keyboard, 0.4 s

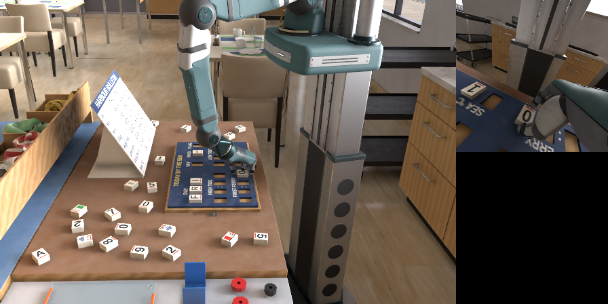R 62 706 1296, 0 91 41, 100 -2 4, 21, tips 16 21 124, 15 70 126, 7 44 66. Base. Camera 1540, 1 44 90, 100 -2 0

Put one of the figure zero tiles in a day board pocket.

> z3 thumb 3 -9 1 index 0 10 1
